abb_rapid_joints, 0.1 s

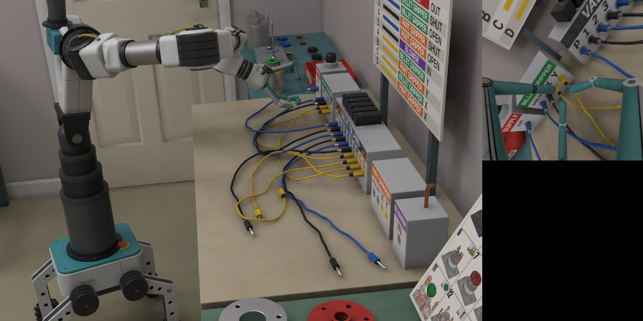R joints 117 57 -117 119 -147 77 89, 684 -332 95, 79 -35 -51, -53 6 -85, 27, tips 0 -20 167, 18 10 168, -17 10 168. Torso joints 254. Base. Camera -243 -2065 877, 33 83 -45, 91 -40 -6
MoveAbsJ [116.9,57.4,-116.8,119.1,-146.9,76.7,89.1], vmax, fine, tool0;
g_MoveTo 27.1;
Set_thumb [0.0,-19.5,167.5];
Set_index [17.7,9.8,167.9];
Set_middle [-17.4,10.0,167.6];
Set_torso [254.1];
Set_base [0.0,0.0,0.0];

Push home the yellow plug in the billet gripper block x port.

MoveAbsJ [115.1,56.4,-114.7,120.0,-148.3,75.5,95.3], vmax, fine, tool0;
g_MoveTo 27.2;
Set_index [17.8,9.9,167.8];
Set_middle [-17.5,10.2,167.6];
Set_base [0.0,-0.1,0.0];
